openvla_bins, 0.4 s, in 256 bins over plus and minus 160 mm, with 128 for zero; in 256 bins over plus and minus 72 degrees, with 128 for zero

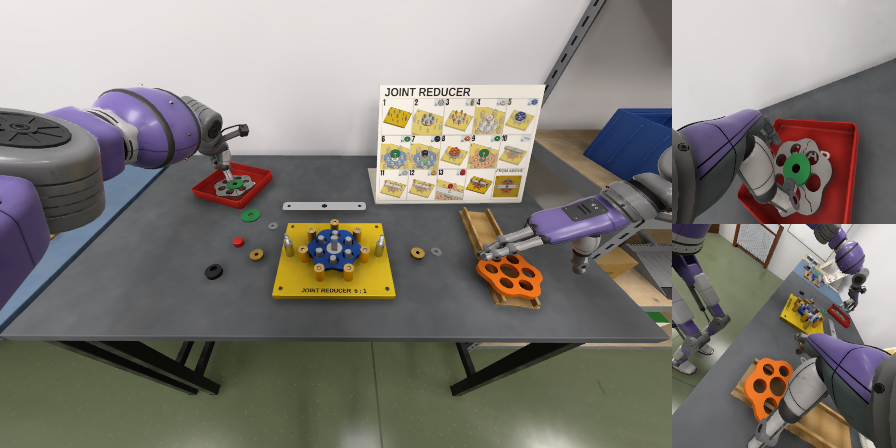R 367 73 419, 2 71 70, -99 -6 9, 96, tips 25 -25 118, 27 143 98, 4 133 118, -10 35 63. L -313 -146 666, 0 71 71, 44 64 -63, 35, tips 16 -12 111, 16 -81 112, 6 -44 74, -10 -40 66. Base. Head 0 45. Camera 417, 0 -71 -71

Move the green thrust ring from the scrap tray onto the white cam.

128 128 128 128 128 128 255 128 128 128 128 128 128 128 128 128 128 128 128 128 143 144 128 128 128 94 128 128 128 128 128 128 128 128 128 128 128 128 128 128 128 128 128
